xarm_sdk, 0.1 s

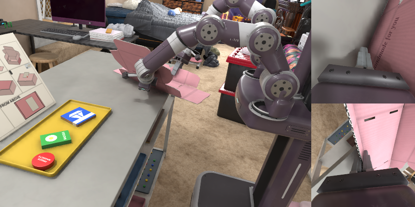R 475 -213 840, 30 33 -89, 31 85 42, 7. L 556 24 839, 13 -74 -66, -1 -67 74, 0. Base. Camera 287 979 1283, 20 -86 -47, -96 -27 10
right.set_servo_cartesian([475.2, -212.8, 840.1, 154.6, 8.6, 155.7])
right.set_gripper_position(63)
left.set_servo_cartesian([555.9, 24.4, 838.5, 131.7, -5.2, 5.2])
left.set_gripper_position(0)
base.move(0.0, 0.0, 0.0)

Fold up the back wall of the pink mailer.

right.set_servo_cartesian([475.4, -212.8, 840.1, 154.6, 8.5, 155.6])
right.set_gripper_position(0)
left.set_servo_cartesian([555.0, 15.2, 841.4, 124.9, -5.3, 4.8])
